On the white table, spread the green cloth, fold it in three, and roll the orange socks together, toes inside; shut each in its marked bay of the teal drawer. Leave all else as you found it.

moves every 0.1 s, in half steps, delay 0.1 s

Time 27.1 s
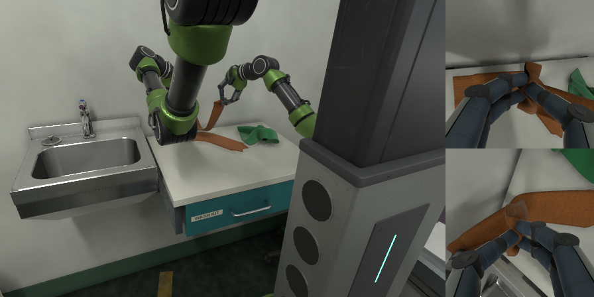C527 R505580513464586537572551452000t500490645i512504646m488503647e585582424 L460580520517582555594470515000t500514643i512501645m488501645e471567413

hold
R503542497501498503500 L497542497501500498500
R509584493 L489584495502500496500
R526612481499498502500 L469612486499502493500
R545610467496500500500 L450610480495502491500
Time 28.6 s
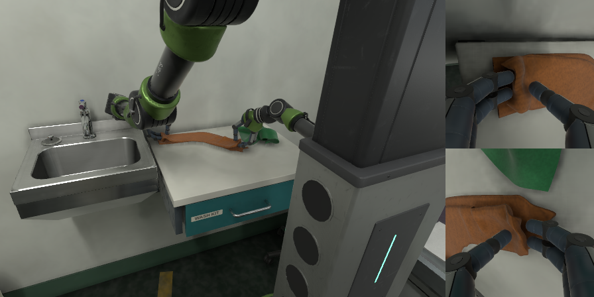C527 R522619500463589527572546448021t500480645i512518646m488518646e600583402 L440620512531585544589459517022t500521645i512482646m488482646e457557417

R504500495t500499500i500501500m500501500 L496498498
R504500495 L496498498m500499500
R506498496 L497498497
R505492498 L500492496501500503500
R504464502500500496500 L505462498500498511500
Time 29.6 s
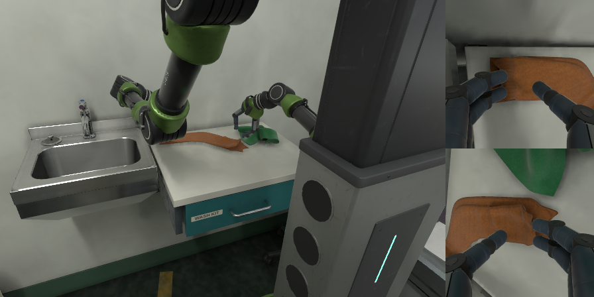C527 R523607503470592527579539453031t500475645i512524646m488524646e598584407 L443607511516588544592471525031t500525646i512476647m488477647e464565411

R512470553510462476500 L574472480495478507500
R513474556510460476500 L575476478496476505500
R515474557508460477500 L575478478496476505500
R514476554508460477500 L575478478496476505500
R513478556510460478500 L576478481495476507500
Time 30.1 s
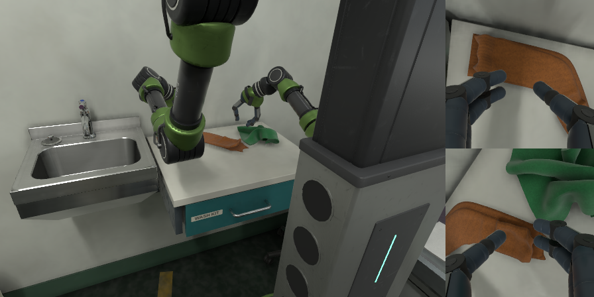C527 R526601515479594526595526481033t500474645i512525646m488524646e590583422 L458601507504591542588477542033t500525646i512476647m488476647e476574402

R511484555510460476500 L577480483495476507500
R511488555510462478500 L582484488494476504500
R510494552507460479500 L590490493493476501500
R509500550505460483500 L604498502490474498500
R508504547505460485500 L618506510489472495500
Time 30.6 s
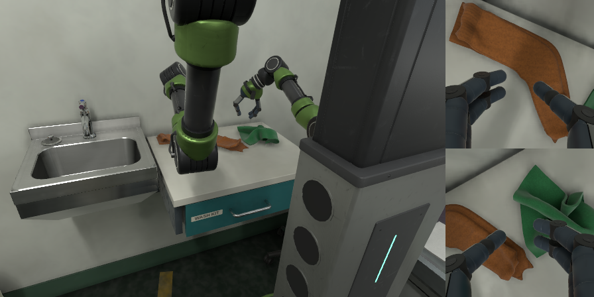C527 R528598527486595528599511512033t500474645i512525646m488524646e584578437 L475598505494593537579482558033t500525646i512475647m488476647e486578395

R507510544502460486500 L629514519488470493500
R505514544501458487500 L634518523489470491500
R505516544501458487500 L635520526489470491500
R504520545501458487500 L635522526489470491500
R502522545501458487500 L635522526487472490500
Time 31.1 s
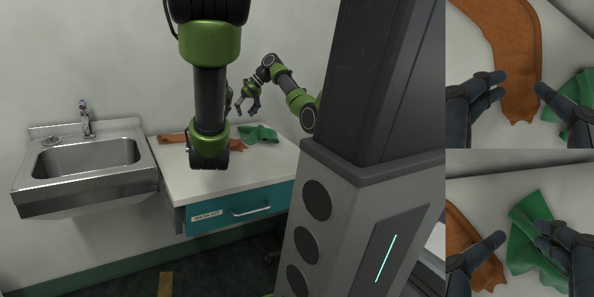C527 R530601537488596525591500542033t500474645i512525646m488524646e581572451 L503602509492596526563485576033t500525646i512475647m488476647e495577398

R503524543501458487500 L633522525487472490500
R503524543501460487500 L633520525487474490500
R503524543501460487500 L633520525489480491500
R502518536500466489500 L609516519491486492500
L567508512
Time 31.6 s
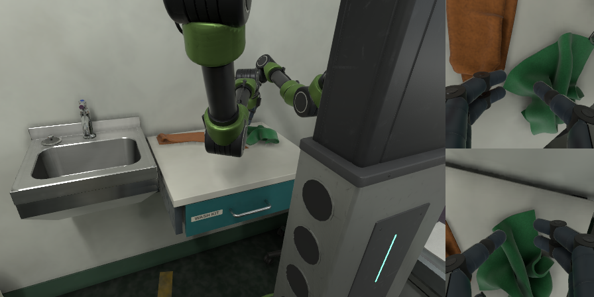C527 R530607546490597523576493565033t500474645i512525646m488524646e577563464 L529607515494599516548489587033t500525646i512475647m488476647e505572408

hold
R499498497
L500498496
hold
hold
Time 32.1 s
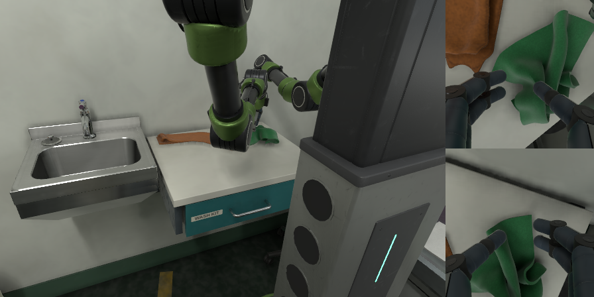C527 R530608549490597522569491572033t500474645i512525646m488524646e576560468 L538608517496599513545490589033t500525646i512475647m488476647e509570411

hold
R499496497 L497498497
hold
hold
hold
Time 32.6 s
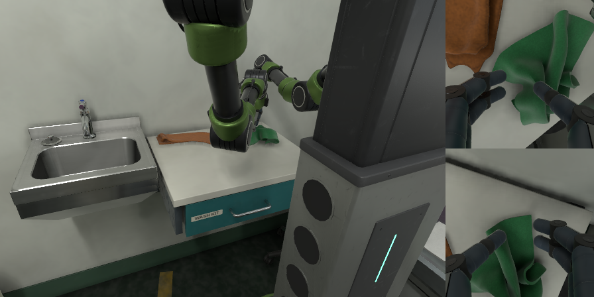C527 R530608549490597522569491571033t500474645i512525646m488524646e576560468 L538608517496599513545490589033t500525646i512475647m488476647e509570411

hold
R499514497489500495500 L499514497493500497500
R499530497478500490500 L499530497487500494500
R498542499471500487500 L498542499482498492500
R498544499472502488500 L500546500482498492500
R500544496482502492500 L500546500485498494500
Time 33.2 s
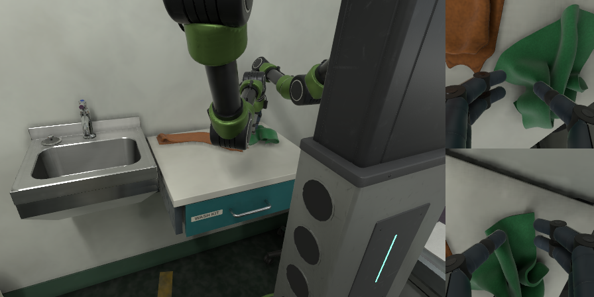C527 R530612549494599512569495572033t500474645i512525646m488524646e574555473 L538612516498600507544494590033t500525646i512475647m488476647e509569413

R501542494 L500544496493498495500
R501542494497500501500 L498542495
R500540496t500504500i500496500m500496500 L498542495503498499500t500494500i500505500m500505500
R498528495498500504500t500505500i500495500m500495500 L500530500503498499500m500506500
Rt500505500 L501516503503498499500t500493500i500505500
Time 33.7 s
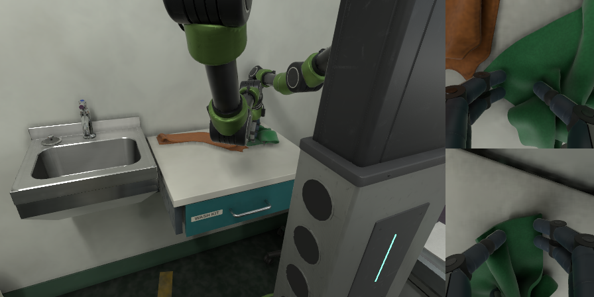C527 R530621549497600503569500572033t500474645i512525646m488524646e572547480 L538621516501600501543499590033t500525646i512476647m488476647e508568415

R497510492t500505500i500495500m500496500 L501512503t500493499i500505500m500505500
R497510492497500501500t500505500i500496500m500496500 L501510503t500493499i500505500m500505500
R497510492i500496500 L501510503503500499500t500494499m500505500
R498510490497500501500t500504500i500496500m500497500 L501510503t500495500i500504500m500504500
R496508489497500501500t500504500i500496500m500497501 L501510503t500496501i500503501m500504501
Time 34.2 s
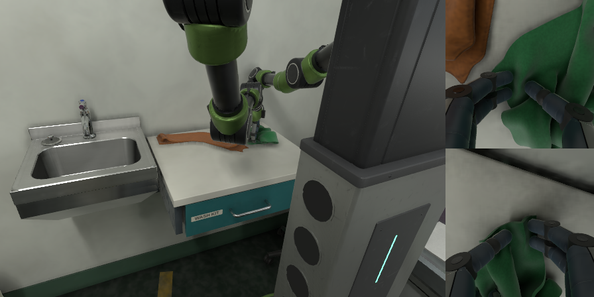C527 R530623548496600502570501572019t500482645i512518646m488518646e571544481 L538623517502600502542497591014t500515645i512483646m488484646e508567416

R496508489t500504500i500496500m500497501 L501510503t500496501i500503501m500503501
R496508489497500501500t500504500i500496500m500497501 L503510503501500498500t500495500i500503501m500503501
R496508489t500504501i500496501m500497501 L501510503t500494500i500504501m500504501
R496508489497500501500t500504501m500497501 L501510503t500494499i500504500m500505500
R496510489t500504500i500495500m500497501 L501512503502500501500t500498499i500501500m500501500
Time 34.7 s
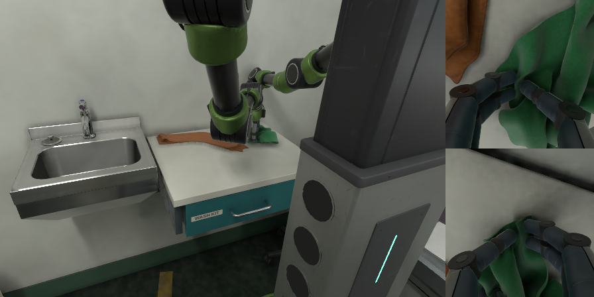C527 R529623547495600501569503572008t500488645i512513646m488513646e571545481 L539623519503600504542495591004t500509646i512488647m488489647e509567417

R498510490497500501500t500506500i500494500m500496501 Lt500491496i500507498m500507498
Ri500498499m500495500 Lt500485492i500511495m500511495
Rm500495500 Lt500481490i500514494m500514494
Rt500507496i500493497m500495498 Li500514495
Rt500513493i500488496m500491496 L499510497t500482491
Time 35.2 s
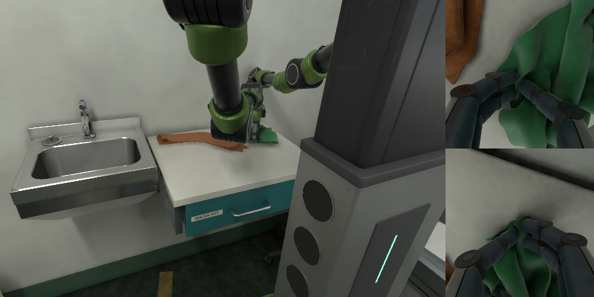C527 R528623547495600500569503572003t500491647i512512647m488510647e571545481 L539623519502600505542494591001t500508646i512488646m488490646e509566417

Rt500517490i500484494m500487494
Rt500517491
Rt500516492
R501496492501502503500 L495496491501506503500
R506470492506506507500 L488472482508518508500
R509444493508510512500 L482446472512530512500
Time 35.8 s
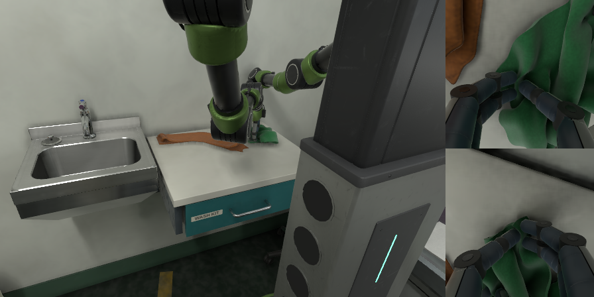C527 R528623547494600500570504572000t500492645i512509646m488509646e571546480 L539623519502600505543494590001t500508646i512488646m488490646e509567417

R511422490511514514500 L477424468515536515500
R513414486513514516500 L474416465516538518500
R512416483514514517500 L472416464516538518500
R512418483514514517500 L469418465516538518500
R514416478513514515500 L461418464516538518500
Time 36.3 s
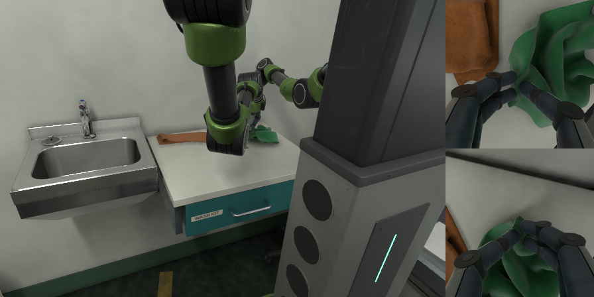C527 R530609545485598509575506566000t500492645i512509646m488509646e578559469 L534609514494598516564491576001t500508646i512488647m488490646e506572408

R515412465513514515500 L452414460515540520500
R517408451513514516500 L441410455515540520500
R517406440513514516500 L434408452515540520500
R517406435513514516500 L429406452514538517500
R516408433513514516500 L428408451514538517500
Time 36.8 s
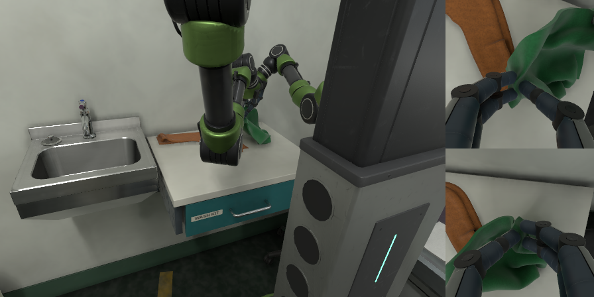C527 R533592540476595520581508559000t500493645i512509646m488509646e583569458 L525592507488595530583493556001t500507646i512488647m488491646e502576402

R513410429513512516500 L426410450514538517500
R509416423513512515500 L426416444514538519500
R501426413513512515500 L426426435514536519500
R487438399511512514500 L427438427514534517500
R476448385511512514500 L427450418513532516500
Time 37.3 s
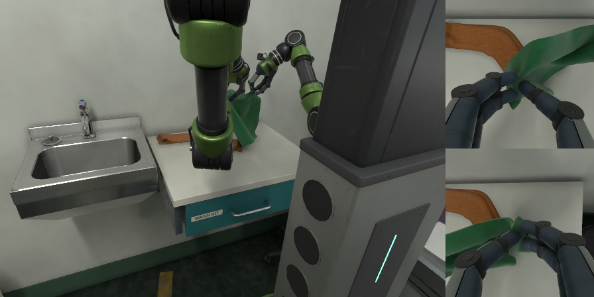C527 R536571524467588534585513551000t500493645i512509646m488509646e587575446 L508571495486588546596501527000t500507646i512488647m488491646e497577398

R468458377510512513500 L427460412515530515500
R464462373510510513500 L426464409520526513500
R466466383506506511500 L433470414524522506500
R471472402498498510500 L442476427522520494500
R477478422491492507500 L454480441520518485500
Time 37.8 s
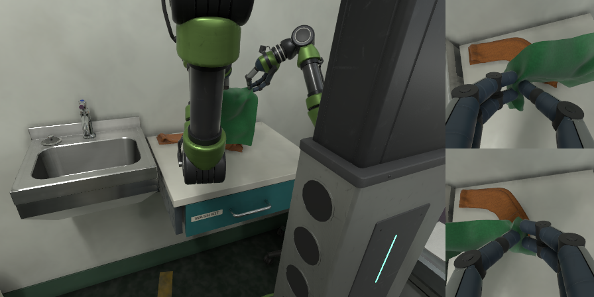C527 R530562499462582543588517545000t500493645i512509646m488509646e589582428 L493562477489579561599509506000t500507646i512489647m488491646e491581386

R480482435485488504500 L458484451520518480500
R486486448486490503500 L467486461517516481500
R493490466490492502500 L481490474
hold
L500498496
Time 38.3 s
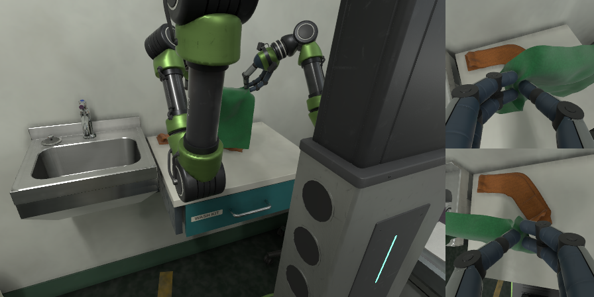C527 R525558485457583534584523548000t500492645i512509646m488509646e588582425 L485558467506570571600497494000t500507646i512489647m488491646e490583376

hold
hold
hold
hold
hold
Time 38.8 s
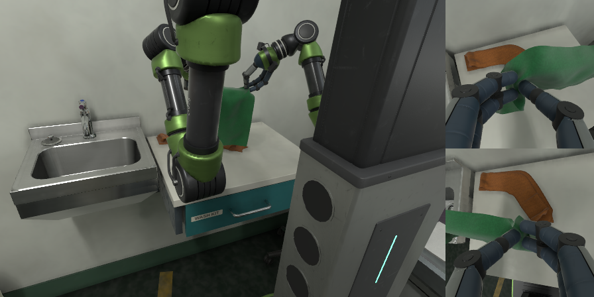C527 R525558485456584533584524549000t500492645i512509646m488509646e588582425 L484558467507570571600497494000t500507646i512489647m488491646e489583376

hold
hold
hold
B498500500
B489500500
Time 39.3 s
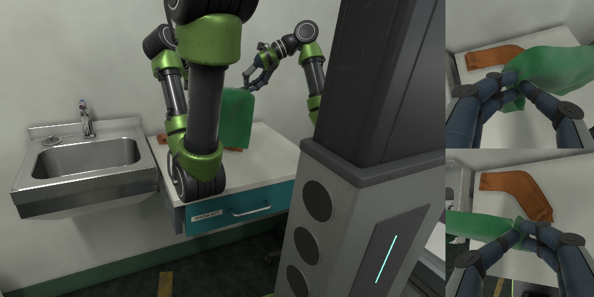C527 R525558485456584533584524549000t500492645i512509646m488509646e588582425 L484558467507570571600497494000t500507646i512489647m488491646e489583376

B474500499
B460500499
R506492485 B450500499
B445501499
B446501499
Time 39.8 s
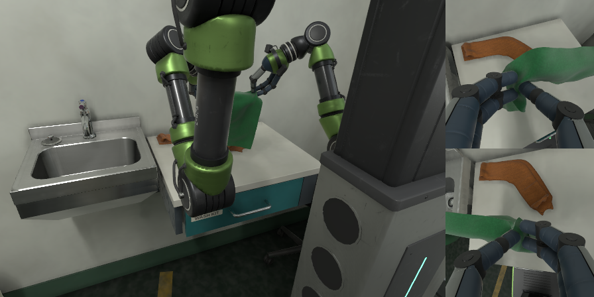C527 R531558474457584533584524549000t500492645i512509646m488509646e595582410 L490558456507570571600497493000t500507646i512489647m488491646e496583361

B453500499
B465500499
B480500499
hold
hold
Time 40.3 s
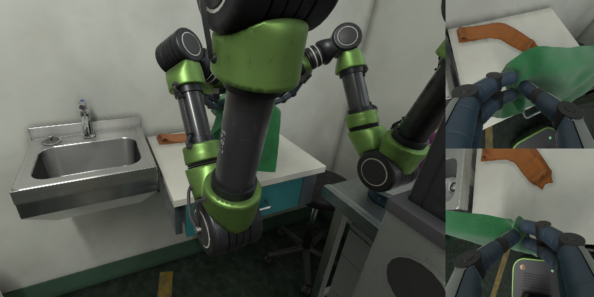C527 R541557449456583534584524548000t500492645i512509646m488509646e604582390 L500557432507569572600497493000t500507646i512489647m488491646e504583341

hold
hold
hold
hold
hold
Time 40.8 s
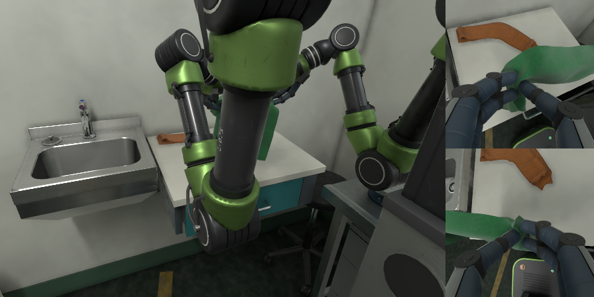C527 R541558451457584533584524548000t500492645i512509646m488509646e604582390 L500558433507570571600497493000t500507646i512489647m488491646e505583342

L500500500
hold
hold
hold
hold
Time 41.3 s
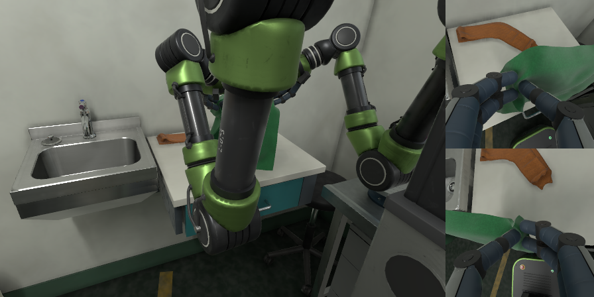C527 R541558450457584534584524548000t500492645i512509646m488509646e604582390 L500558433507570571600497493000t500507646i512489647m488491646e505583341

hold
hold
hold
hold
hold
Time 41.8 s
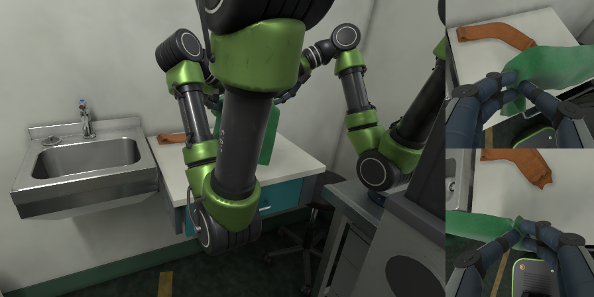C527 R541558450457584534584524548000t500492645i512509646m488509646e604582390 L500558432507570571600497493000t500507646i512489647m488491646e505583341

R493504486500496500500 L495506476504502491500
R485510474499494502500 L490512452506506481500
R478514465497492501500 L486516435509508473500
R477516462497490501500 L487516429510506472500
R477516462499490502500 L487516429514502473500
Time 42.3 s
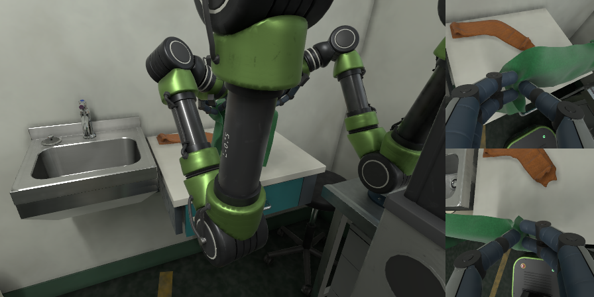C527 R539559447455584532583525550000t500492645i512509646m488509646e604582388 L499560426515567573599488490000t500507646i512489647m488492646e507584335

R478518465499490502500 L489518430517496475500
R478518465500492504500 L490518433519492476500
R480518465500492504500 L491518435517490477500
R484522471501496503500 L494520447501488478500
R488524477502500501500 L496524464484486480500
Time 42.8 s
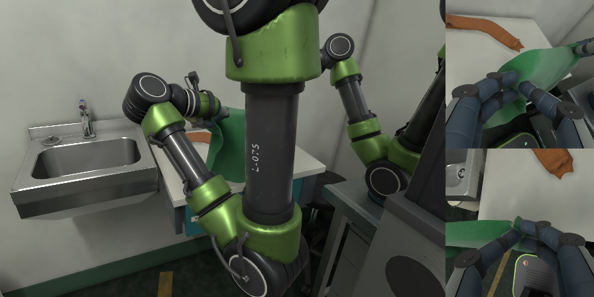C527 R534563439452583528579527556000t500492645i512509646m488509646e606583382 L496563412525553581595471490000t500507646i512489646m488492646e522583320

R492528483504504500500 L498528475471486481500
R493530486504506500500 L496528479467488481500
R495530487506506501500 L498528480465488481500
R496532485504506500500 L498530480466488483500
R498542488505508498500 L500540485472492499500
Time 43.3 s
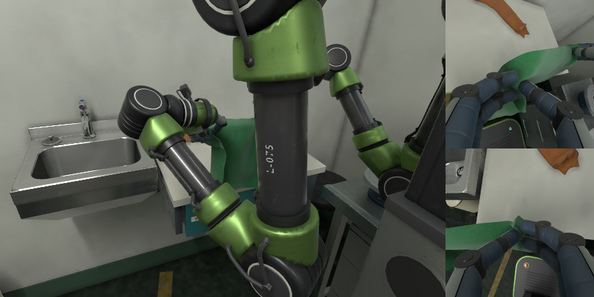C527 R531569436452582531580525555000t500492645i512509646m488508646e611584375 L495569406526563573590457505000t500507646i512490646m488492646e526582318

R501554492506512496500 L502552490478498517500
R502564494506514496500 L502560494483502530500
R501564498506514496500 L501560498486504533500
R498552504504510495500 L498548504493508536500
R495540511500506496500 L496532509501514539500
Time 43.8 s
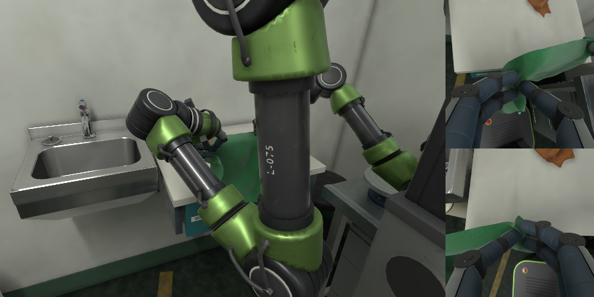C527 R531581434457582538585522549000t500492645i512509646m488509646e618583366 L495581404517577562593467514000t500507646i512489647m488491646e527581315

R493530517497502497500 L494522515507518540500
R492526518494500498500 L493518517509520541500
R492524518494500498500 L493516517509522541500
R492524518 L493516517509522541500
R488524523496500498500 L491514522503518538500
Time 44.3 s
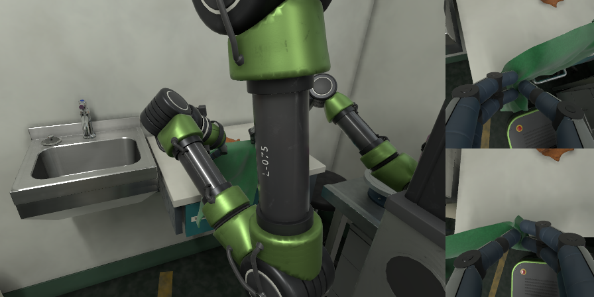C527 R529588437460584538586520547000t500492645i512509646m488509646e618583367 L494587407504578562600492504000t500507646i512489647m488492646e525581312

R485526530494500498500 L486514527497512538500
R482526536493500495500 L483512534492510538500
R481528540493500495500 L482514538491510537500
R474536550492500494500 L477518549496514535500
R469546563489500495500 L470524561500518530500
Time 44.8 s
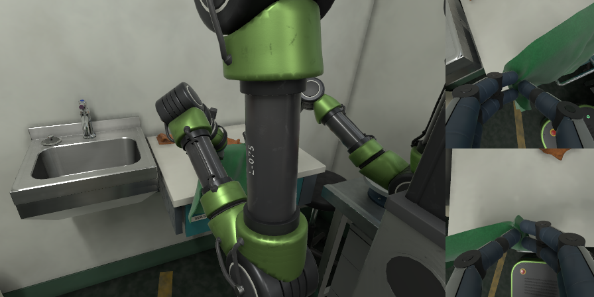C527 R526594444462586534587520546000t500492645i512509646m488509646e613584372 L490591413487578561597524491000t500507645i512489647m488492646e519582314

R461552577489500495500 L460530574499520522500
R453554589488502493500 L452536586496516514500
R448552602488502493500 L447542599494508504500
R444552611486500492500 L441546607491504496500
R442550615486500492500 L439548613486500492500
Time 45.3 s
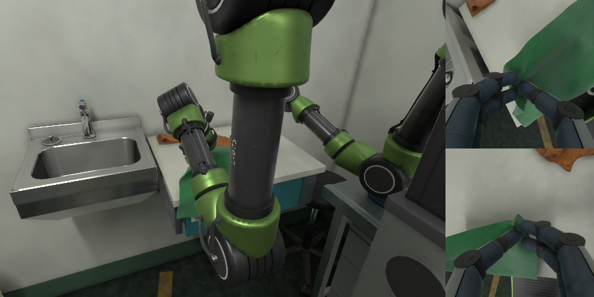C527 R517605460466590526588520544000t500492645i512509646m488509646e601582388 L482598430483577562590537479000t500506645i512489647m488492646e511584329

R442550616486500492500 L436546614483500488500
R440548616488500493500 L438546615481502488500
R442544610488500493500 L441542607481502490500
R461528577 L459528576486502492500
R481512540
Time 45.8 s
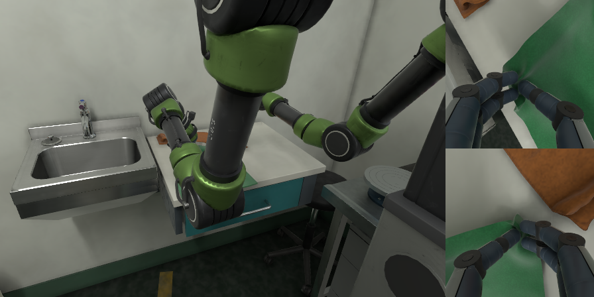C527 R505616483471594517588520542000t500492645i512509646m488509646e585571413 L470608452489584553592529474000t500507645i512489647m488492646e497579356

R498502510 L494500508
hold
L500496496500500500500
hold
hold
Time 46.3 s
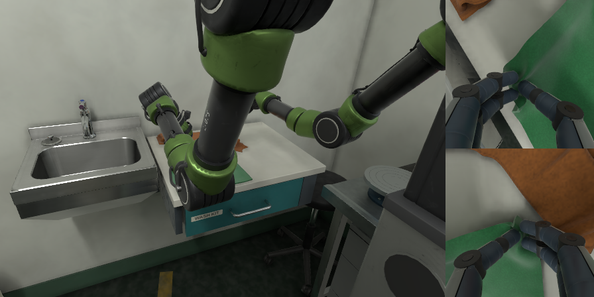C527 R501618490473595514589519542000t500492645i512509646m488509646e581567418 L466610459491587549593525472000t500507645i512490647m488492646e494576362

L500498500
hold
hold
hold
R504498502t500514493i500489495m500491496 L497498497t500486492i500510495m500509496
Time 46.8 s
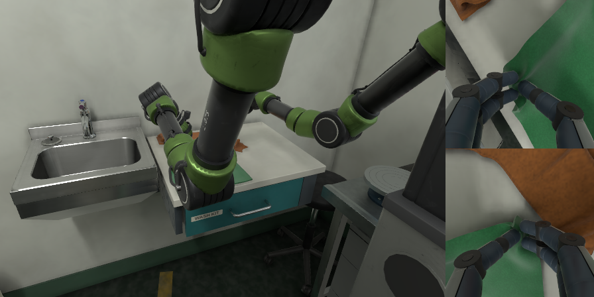C527 R501618490473595514589519542000t500492645i512509646m488509646e581567418 L466611459491587548593525472000t500507645i512490647m488492646e493576362

R505500504t500503497i500498498m500499499 L494498498t500497497i500503498m500501499
R507500505t500491500i500508500m500508501 L492498499t500510500i500494500m500492501
R508500506t500487500i500511500m500511501 L493498497t500514500i500490500m500488501
R507498503t500486501i500512501m500512501 L493498497t500514501i500490501m500488501
R507498503t500493500i500506500m500506500 L494498498t500508500m500493500
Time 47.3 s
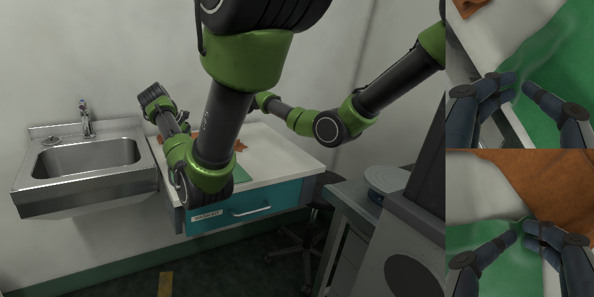C527 R502619491473595514589519542006t500488645i512512646m488512646e581567418 L465611459491587548593525472006t500511645i512488646m488489646e493576362

R506498502t500498500i500502500 L494498498502498501500t500502500i500498500
R507494503t500496500i500504500m500504500 L495494496t500504500i500496500m500496500
R511470494507500503500 L497472488507494503500i500496500m500496500
R516446478514502504500t500497500 L499452476510488502500
R525448452513502499500 L508458460505478498500
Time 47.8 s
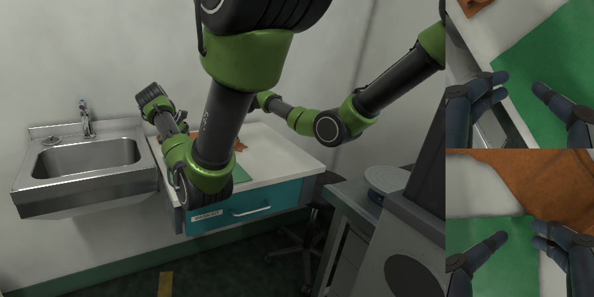C527 R503617492472595515589519542029t500476645i512523647m488522647e582567418 L463610459490586550593526474029t500524645i512478647m488478646e493577362

R531466428507502494500 L516478446496470489500
R534484415502502490500 L520496439487466484500
R534494410501502487500 L520504437484466480500
R534496410501502487500 L521508435484466482500
R534496410501500487500 L522508433484466482500
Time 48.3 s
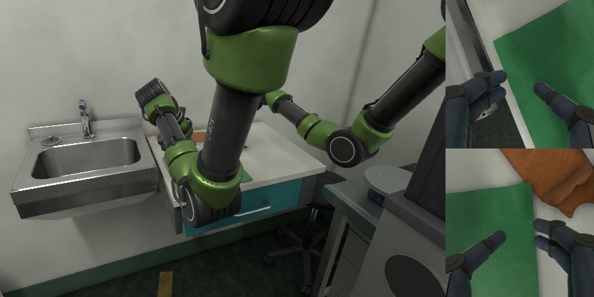C527 R509610478476595522590513541032t500475645i512524647m488524647e589575405 L466605448486588545598519493032t500525646i512476647m488476646e497580353

R536494411501502487500 L522508433483466484500
R537492409501502487500 L524508434483466484500
R535494408501502487500 L524508434482464486500
R535494408501502487500 L524508434484462487500
R534496410499502487500 L522508433488460488500
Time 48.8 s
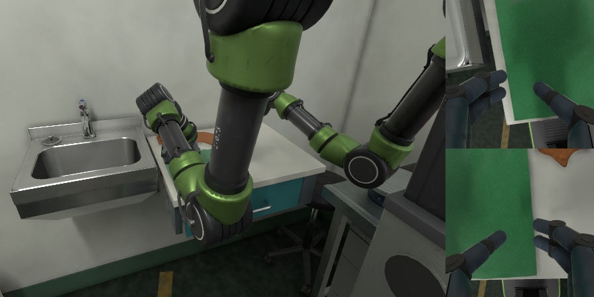C527 R517609459485596523591504540032t500475645i512524647m488524647e596581391 L471607434488595530598507517032t500525646i512476647m488476646e502582344

R534494415500502489500 L521508435493460491500
R524496439499500491500 L515504454496470494500
R513498469500500496500
L503500493
hold
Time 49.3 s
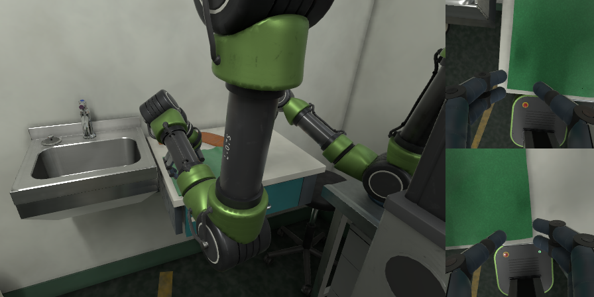C527 R523608444492597524592498540032t500475645i512524647m488524647e603583382 L474608422488597521592502540032t500525646i512476647m488476646e507584334

hold
hold
hold
hold
R503498497 L503498497
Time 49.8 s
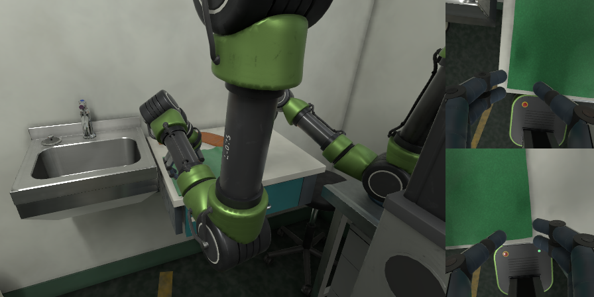C527 R523609444493597523592497540032t500475645i512524647m488524647e603583382 L474609422488597521591502541032t500525646i512476647m488476646e508584334

hold
hold
L503498499
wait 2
R499538487494502493500 L511538494490500502500
R497576477490502487500 L520576489483500504500
R499588478490502487500 L520588489
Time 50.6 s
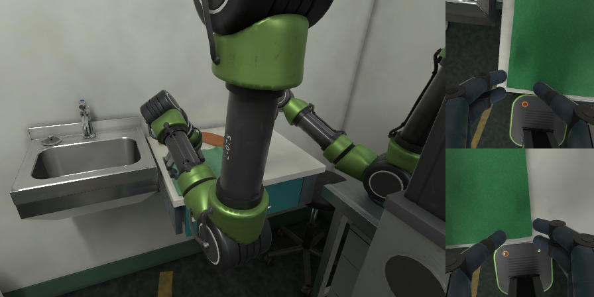C527 R523610443494597523592497539032t500475645i512524647m488524647e603583382 L475610422488597520591503541032t500525646i512476647m488476646e508584334

R499570487t500503500i500496500m500496500 L514572493493500501500t500496500i500504500m500504500
R499542493t500504500i500495500m500495500 L508542497t500495500i500505500m500505500
R498518495t500504500i500495500m500495500 L507518499t500495500i500505500
R497508497501500498500t500504501i500495500m500495500 L507506499499498502500t500495500i500505500m500505500
R497506497i500495500m500495500 L506506501t500496500i500505500m500505500
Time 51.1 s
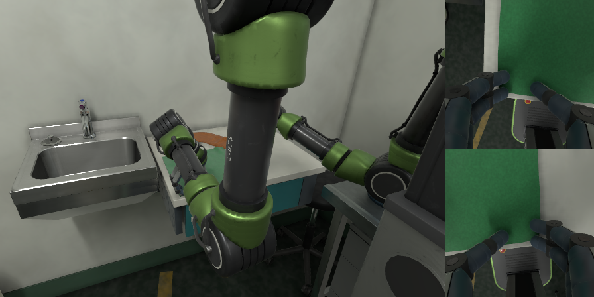C527 R522623440499598518592494539024t500478645i512520647m488520647e603583381 L478623421487598514591507540024t500521645i512480647m488480646e509584332

R497506497t500504501i500495500m500495500 L504506500t500496500i500505500
R497508497t500504500i500495500m500495500 L504506500497500501500t500496500i500505500m500505500
R497508497501500498500t500505500i500495500m500495500 L504506500i500505500m500504500
Rt500504500i500495500m500495500 L504504500t500496501i500505500m500504500
R499506497502500496500t500504500i500494500m500495500 L504504500499500502500i500505500m500504500
